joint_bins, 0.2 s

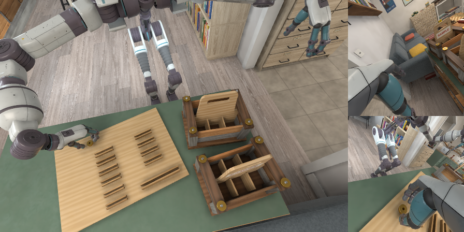R joints 119 73 -91 85 125 -90 -103, 643 -506 783, -1 0 -100, -38 93 0, 40, tips 21 28 154, 34 88 155, 9 88 154. L joints 83 72 -13 110 72 -93 24, 679 499 1046, 0 1 -100, -100 -1 0, 119, tips 21 14 152, 30 -130 154, 6 -130 154. Torso joints 282. Camera 1088 -155 1523, -49 11 -86, 34 94 -7

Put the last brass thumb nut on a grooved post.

125 127 128 127 127 130 126 86 128 128 128 128 128 128 128 128 128 128 128 128 128 128 128 128 255 128 128 128 128 128 128 128 128 128 128
